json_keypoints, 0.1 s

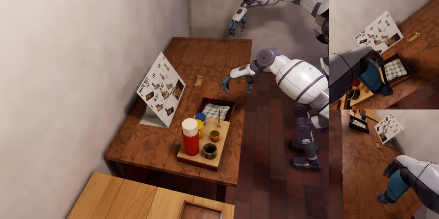R 677 -331 174, 0 0 -100, 64 76 0, 70, tips 21 13 153, 30 103 154, 6 103 154. L 602 430 222, 0 1 -100, -100 6 0, 88, tips 21 -4 154, 30 -113 155, 6 -112 155. Base. Camera 572 1423 1027, 31 -66 -69, -94 -31 -13
{"right": {"points": [677.2, -331.2, 293.5, 648.0, -365.2, 173.5, 706.0, -296.5, 173.6], "thumb": [21.3, 12.6, 153.1], "index": [29.6, 102.9, 154.4], "middle": [5.9, 103.1, 154.1]}, "left": {"points": [601.2, 428.9, 342.0, 547.7, 432.9, 221.8, 655.8, 426.2, 222.3], "thumb": [21.3, -3.7, 153.6], "index": [29.9, -112.6, 154.6], "middle": [5.5, -112.4, 154.9]}, "base": [0.0, 0.0, 0.000]}

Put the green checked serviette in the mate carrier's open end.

{"right": {"points": [677.0, -330.8, 293.4, 647.6, -365.1, 173.4, 705.9, -296.1, 173.4], "thumb": [21.5, 12.3, 153.0], "index": [29.6, 103.1, 154.4], "middle": [5.9, 103.3, 154.1]}, "left": {"points": [563.2, 399.1, 346.1, 508.4, 402.6, 226.2, 617.4, 395.8, 225.9], "thumb": [21.3, -3.0, 153.5], "index": [29.8, -113.2, 154.6], "middle": [5.6, -112.9, 154.9]}, "base": [0.1, 0.1, 0.000]}
